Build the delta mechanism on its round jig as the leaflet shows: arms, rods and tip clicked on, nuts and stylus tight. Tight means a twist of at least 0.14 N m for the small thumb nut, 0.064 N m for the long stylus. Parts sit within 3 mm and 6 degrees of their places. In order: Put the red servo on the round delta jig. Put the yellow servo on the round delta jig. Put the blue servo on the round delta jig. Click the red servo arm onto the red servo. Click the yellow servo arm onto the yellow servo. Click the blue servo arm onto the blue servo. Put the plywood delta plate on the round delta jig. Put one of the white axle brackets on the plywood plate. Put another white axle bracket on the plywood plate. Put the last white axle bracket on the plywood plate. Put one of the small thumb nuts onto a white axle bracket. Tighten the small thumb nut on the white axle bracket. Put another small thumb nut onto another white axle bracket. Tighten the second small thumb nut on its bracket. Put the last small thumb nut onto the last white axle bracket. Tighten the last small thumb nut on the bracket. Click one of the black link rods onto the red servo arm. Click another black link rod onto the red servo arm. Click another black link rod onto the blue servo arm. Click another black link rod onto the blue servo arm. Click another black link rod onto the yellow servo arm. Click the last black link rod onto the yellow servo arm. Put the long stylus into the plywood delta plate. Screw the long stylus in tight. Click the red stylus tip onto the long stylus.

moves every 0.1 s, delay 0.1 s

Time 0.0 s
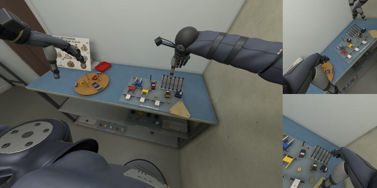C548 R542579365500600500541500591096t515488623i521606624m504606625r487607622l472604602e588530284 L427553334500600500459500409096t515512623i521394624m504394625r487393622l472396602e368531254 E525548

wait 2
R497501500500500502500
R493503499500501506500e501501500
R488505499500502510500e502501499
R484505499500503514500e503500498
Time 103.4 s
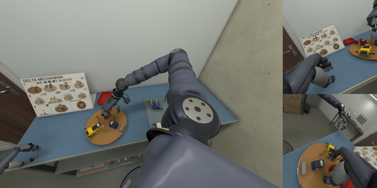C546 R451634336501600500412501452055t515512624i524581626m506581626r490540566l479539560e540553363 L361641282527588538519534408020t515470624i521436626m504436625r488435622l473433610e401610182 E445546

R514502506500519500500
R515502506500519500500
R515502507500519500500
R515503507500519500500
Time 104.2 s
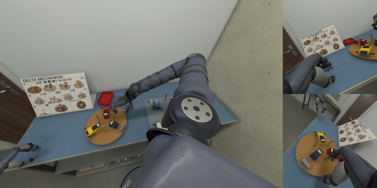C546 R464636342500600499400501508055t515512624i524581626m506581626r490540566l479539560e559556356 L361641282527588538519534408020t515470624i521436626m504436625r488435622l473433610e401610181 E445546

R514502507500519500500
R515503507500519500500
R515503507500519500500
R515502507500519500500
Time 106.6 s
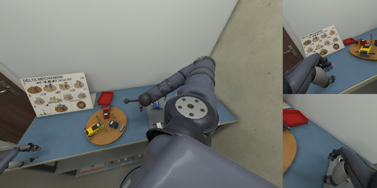C546 R496642358499600499495501600055t515512624i524581626m506581626r490540566l479539560e568557352 L360641282527588538519534408020t515470624i521436626m504436625r488435622l473433610e401610181 E445546

R514502507500519500500
R515502507500519499500
R515503507500519499500
R515503506500519500500
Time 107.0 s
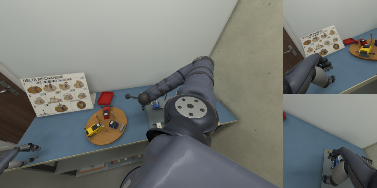C546 R503643361499600500524501597055t515512624i524581626m506581626r490540566l479539560e567557352 L361641282527588538519534408020t515470624i521436626m504436625r488435622l473433610e401610181 E445546

R515503507500519500500
R515502507500519499500
R514502507500519499500
R514503506500519500500
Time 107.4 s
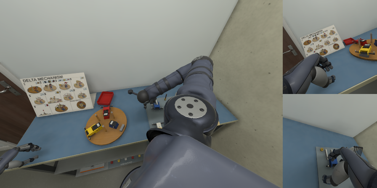C546 R509644364500600500551500586055t515512624i524581626m506581626r490540566l479539560e566557353 L361641282527588538519534408020t515470624i521436626m504436625r488435622l473433610e401610181 E445546

R515504507500519500500
R515503507500519499500
R514503507500518500500
R514504507500518500500
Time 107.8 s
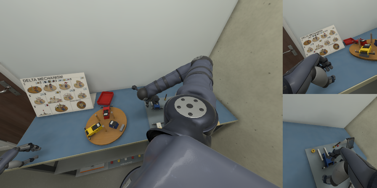C546 R516645367500600500573500568055t515512624i524581626m506581626r490540566l479539560e566557353 L361641282527588538519534408020t515470624i521436626m504436625r488435622l473433610e401610181 E445546

R515504507500519499500
R514504506500519499500
R514505507500519500500
R514506507500519500500
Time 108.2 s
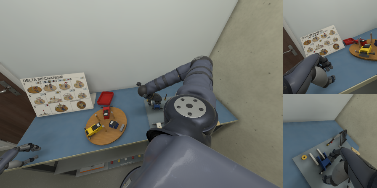C546 R522647370500600500589500545055t515512624i524581626m506581626r490540566l479539560e566557353 L361641282527588538519534408020t515470624i521436626m504436625r488435622l473433610e401610181 E445546

R514507506500519500500
R513508505500519500500
R511510505500518500500
R507510504500515500500
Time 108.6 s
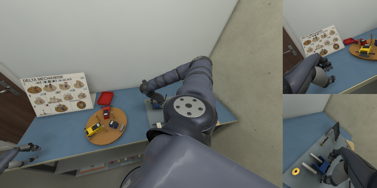C546 R528651373500600500598500517055t515512624i524581626m506581626r490540566l479539560e566558353 L361641282527588538519534408020t515470624i521436626m504436625r488435622l473433610e401610181 E445546

R504508502500511500500
R502504501500506500500
R501501500
hold
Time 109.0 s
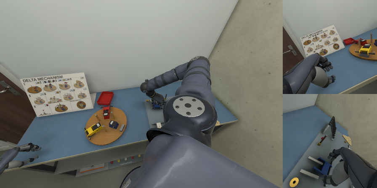C546 R529654374500600500600500504055t515512624i524581626m506581626r490540566l479539560e564558354 L361641282527588538519534408020t515470624i521436626m504436625r488435622l473433610e401610181 E445546

R500500499500500500500
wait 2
R500501500
R500503500500501500500
R500511500
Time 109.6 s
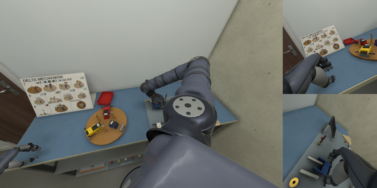C546 R529654374500600500600500503055t515512624i524581626m506581626r490540566l479539560e564558354 L361641282527588538519534408020t515470624i521436626m504436625r488435622l473433610e401610181 E445546

R500518500
R500516500
R500509500
R500504500
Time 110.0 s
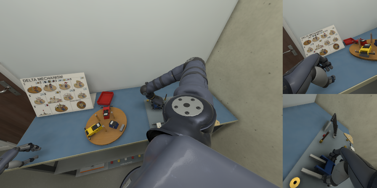C546 R529660373500600500600500503055t515512624i524581626m506581626r490540566l479539560e560560355 L361641282527588538519534408020t515470624i521436626m504436625r488435622l473433610e401610181 E445546

hold
hold
hold
Rt500505500i500495500m500495500
hold
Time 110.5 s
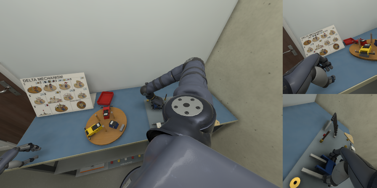C546 R529661374500600500600500502054t515512624i524581626m506581626r490540566l479539560e560560356 L361641282527588538519534408020t515470624i521436626m504436625r488435622l473433610e401610181 E445546

Rt500505500i500495500m500495500
Rt500504500i500494500m500495500
Rt500504500i500494500m500494500
Rt500499500i500499500m500499500
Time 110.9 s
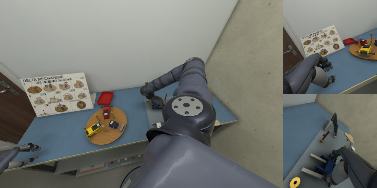C546 R529661374500600500600500503044t515516624i524575626m506575626r490540566l479539560e560560356 L361641282527588538519534408020t515470624i521436626m504436625r488435622l473433610e401610181 E445546

Rt501514498i499494499m500494498r500500499l500501499
Rt502529493i498488497m500488496r500500497l501500497
Rt504540487i498482495m500483493l501501497
Rt503537488i498481495r500500497
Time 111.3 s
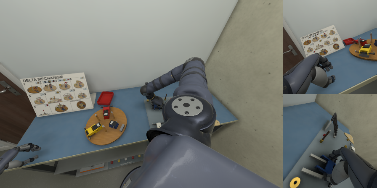C546 R529661374500600500600500503041t515518624i523574626m506574625r490541564l479539558e560560356 L361641282527588538519534408020t515470624i521436626m504436625r488435622l473433610e401610181 E445546

Rt503538487i498479495m499480493r500500497l501501497
hold
Rr500500497
Rr500500497l500500498
hold
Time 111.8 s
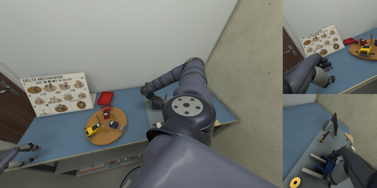C546 R529661374500600500600500503040t515519624i523574626m506574625r490540561l479540554e560560356 L361641282527588538519534408020t515470624i521436626m504436625r488435622l473433610e401610181 E445546

Rl501498500
Rl501498501
hold
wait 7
R501492500
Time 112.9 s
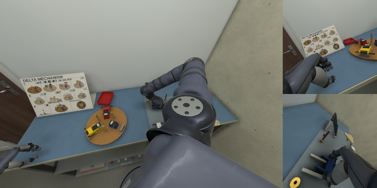C546 R529661374500600500600500503040t515519624i523574626m506574625r491540559l480538554e560560356 L361641282527588538519534408020t515470624i521436626m504436625r488435622l473433610e401610181 E445546

R500484499500499500500
R495479496500496504500
R490479492499492507500
R483482488499489509500
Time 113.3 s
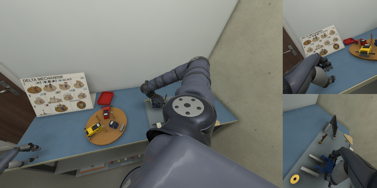C546 R528654372496600500600504507040t515519624i523574626m506574625r491540559l480538554e564559354 L361641282527588538519534408020t515470624i521436626m504436625r488435622l473433610e401610181 E445546

R477486484499487510500
R472490482498486510500
R469492480497485509500
R467493479497484508500
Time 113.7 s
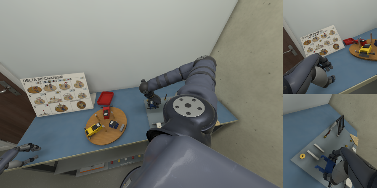C546 R517648365483598495595518526040t515519624i523573626m506574625r491540559l480538554e569557351 L360641282527588538519534408020t515470624i521436626m504436625r488435622l473433610e401610181 E445546

R466494479498484507500
R465495478498484505500
R464495477498483504500
R463496477498483502500
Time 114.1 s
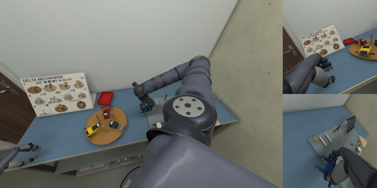C546 R501646355476596487584528547040t515519624i523573626m506574625r491540559l480538554e564558354 L360641282527588538519534408020t515470624i521436626m504436625r488435622l473433610e401610181 E445546

R463495476499483501500
R462495476501482500500e460507514
R462495476502483498500e454507514
R463495477504484497500e448508511
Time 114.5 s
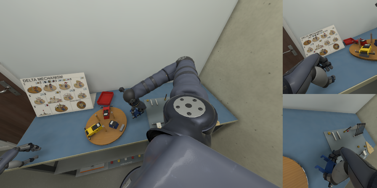C546 R485644345480596481568528568040t515519624i523573626m506574625r491540559l480538554e550561360 L360641282527589538519534408020t515470624i521436626m504436625r488435622l473433610e401610181 E445546

R464496477505484496500e445508508
R465497477506484496500
R466498478507485495500
R468500478509486495500
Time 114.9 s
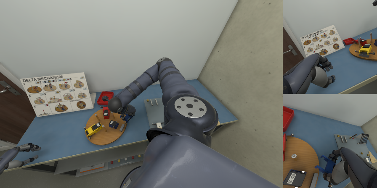C546 R470642335490598485551518584040t515519624i523573626m506574625r491540559l480538554e527564363 L361641282527589538519534408020t515470624i521436626m504436625r488435622l473433610e401610181 E445546

R470503479509486496500
R477507484508488497500
R485510489507492497500e467507490
R493510494505495499500
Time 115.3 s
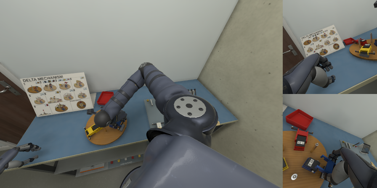C546 R459644328498600497535504594040t515519624i523573626m506574625r491540559l480538554e504569360 L361641282527588538519534408020t515470624i521436626m504436625r488435622l473433610e401610182 E445546

R498508498502497500500
R500505500
R500501500500500500500
hold
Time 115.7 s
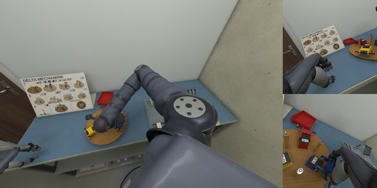C546 R458647327499600500532500595040t515519624i523573626m506574625r491540559l480538554e499571358 L360641282527588538519534408020t515470624i521436626m504436625r488435622l473433610e401610181 E445546

hold
R500500500
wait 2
R501501500
R501503500500500501500
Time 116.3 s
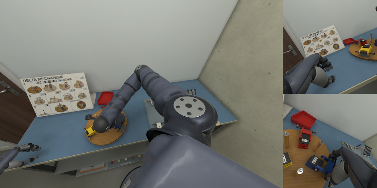C546 R458647327499600500532500595040t515519624i523573626m506574625r491540559l480538554e499571358 L361641282527588538519534408020t515470624i521436626m504436625r488435622l473433610e401610181 E445546

R501509500
R501513500
R500512500
R500507500
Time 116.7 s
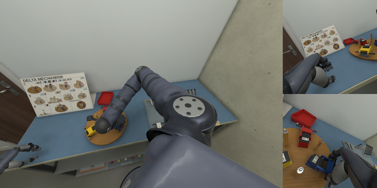C546 R458651327498600500532501595040t515519624i523573626m506574625r491540559l480538554e499573358 L361641282527588538519534408020t515470624i521436626m504436625r488435622l473433610e401610181 E445546

R500503499
hold
hold
hold
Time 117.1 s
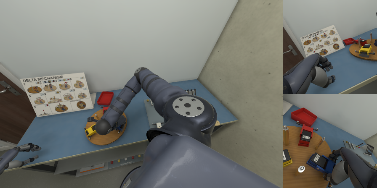C546 R458653327498600500532501595040t515519624i523573626m506574625r491540559l480538554e499574357 L361641282527588538519534408020t515470624i521436626m504436625r488435622l473433610e401610181 E445546

R500501500
R500502500
R500502500
hold
hold
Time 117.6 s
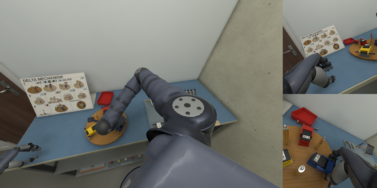C546 R458653327498600500532501595040t515519624i523573626m506574625r491540559l480538554e499575357 L361641282527588538519534408020t515470624i521436626m504436625r488435622l473433610e401610181 E445546

hold
Rt501520495i499489498m500490497
Rt500501500i500499500m500499500
Rt500499500i500502500m500501500
Rt500498500i500503500m500503500
Rt500497500i500504500m500504500
Rt500494500i500506500m500507500r500500502l500500501
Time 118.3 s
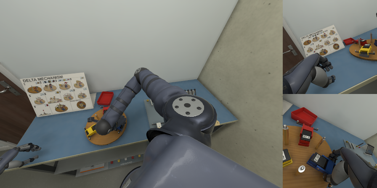C546 R458653327498600500532501595045t515516624i523576626m506576625r491540559l480538554e499575357 L361641282527588538519534408020t515470624i521436626m504436625r488435622l473433610e401610181 E445546

Rt500496500i500504500m500505500r500499503l500500502
Rt500498500m500502500r499501504l500501504
Rt500501500r499500504
Rr500501503l500501503
